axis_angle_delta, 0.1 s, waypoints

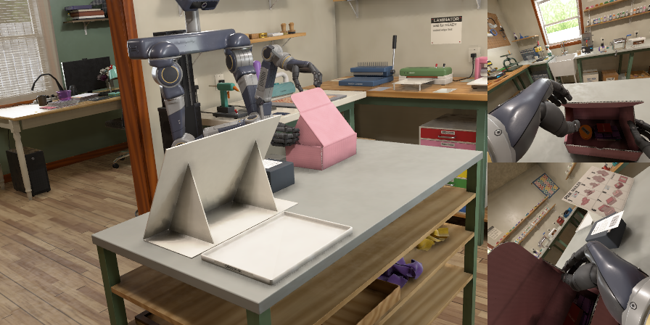R 562 -47 983, 94 33 -6, 33 -94 0, 0, tips 15 38 124, 20 51 125, 4 52 125, -13 50 122, -27 49 109. L 503 126 1118, 46 -34 -82, -86 -38 -33, 45, tips 15 -16 124, 21 -77 125, 4 -76 125, -13 -78 122, -27 -80 109. Base. Camera 1645 -1496 1385, -66 70 -27, 74 66 -9

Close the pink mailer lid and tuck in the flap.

right position: 0.1 0.1 -0.4; rotation: 0.03 1.00 -0.04 0.6; gripper: 0.0; thumb: 0.3 1.8 -0.7; index: 0.0 -0.9 -0.4; middle: 0.1 -0.4 -0.2; ring: 0.1 -0.4 -0.2; little: 0.0 0.0 0.0
left position: 3.3 -3.7 2.0; rotation: 0.80 0.38 -0.46 15.1; gripper: 5.1; thumb: 0.0 0.1 0.0; index: 0.0 -0.2 0.0; middle: 0.1 -0.3 0.0; ring: 0.0 -0.1 0.0; little: 0.0 -0.1 0.0
base: 0.1 0.0 0.0
